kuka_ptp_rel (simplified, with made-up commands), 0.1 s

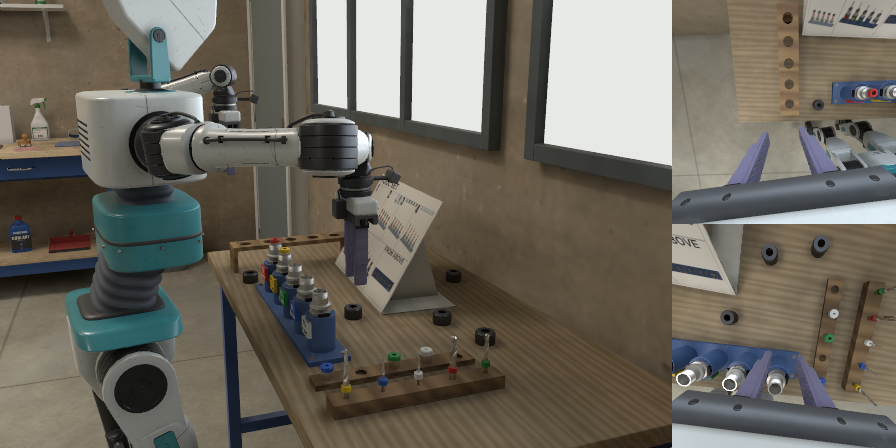R joints 97 59 -103 118 -90 82 -112, 400 -256 164, 0 1 -100, -17 -98 -1, 46. L joints 110 84 -90 115 101 -107 32, 350 409 293, 0 0 -100, -2 -100 0, 54. Torso joints 399. Base. Camera -201 -1365 580, 44 87 -24, 89 -45 -1

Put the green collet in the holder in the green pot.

R: PTP_REL {A1 -0.79, A2 2.69, A3 -0.18, A4 -1.44, A5 -0.69, A6 -0.45, A7 -4.01}
